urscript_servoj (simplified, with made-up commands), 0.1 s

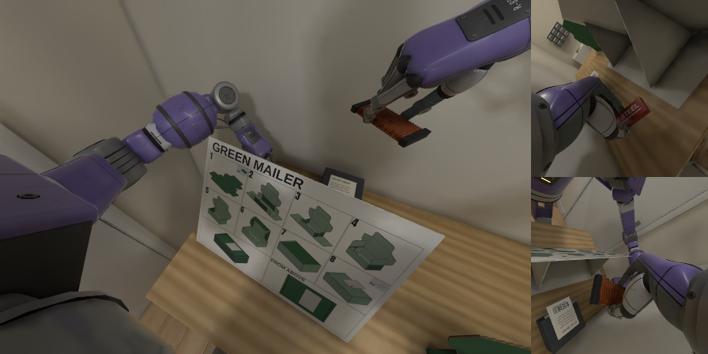R joints 146 43 -103 103 140 -61 -75, 452 -37 1151, 30 17 -94, -50 87 0, 29, tips 15 16 124, 15 76 125, 7 45 63, -10 43 56. L joints 69 47 -40 87 96 -87 -90, 489 207 877, 17 -9 -98, 38 93 -2, 29, tips 15 -19 125, 21 -63 126, 4 -64 125, -12 -60 121. Torso joints 430. Base. Head 25 52. Camera 155 32 1305, 56 26 -79, 42 -91 0
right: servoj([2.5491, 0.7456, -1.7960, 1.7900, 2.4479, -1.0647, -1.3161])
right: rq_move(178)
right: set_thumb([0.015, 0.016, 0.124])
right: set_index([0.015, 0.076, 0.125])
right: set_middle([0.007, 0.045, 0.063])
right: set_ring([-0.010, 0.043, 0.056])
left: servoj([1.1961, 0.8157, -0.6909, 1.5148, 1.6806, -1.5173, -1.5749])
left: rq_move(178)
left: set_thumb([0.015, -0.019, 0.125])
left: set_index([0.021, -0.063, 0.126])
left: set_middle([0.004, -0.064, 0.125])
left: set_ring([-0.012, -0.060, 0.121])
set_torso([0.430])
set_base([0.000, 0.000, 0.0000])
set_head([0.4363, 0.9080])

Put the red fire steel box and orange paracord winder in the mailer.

right: rq_move(218)
right: set_thumb([0.016, 0.033, 0.121])
right: set_index([0.017, 0.058, 0.122])
left: servoj([1.2060, 0.8157, -0.6882, 1.5201, 1.6850, -1.5271, -1.5626])
left: rq_move(217)
left: set_thumb([0.016, -0.034, 0.122])
left: set_index([0.020, -0.054, 0.123])
left: set_middle([0.004, -0.059, 0.123])
left: set_ring([-0.012, -0.058, 0.121])
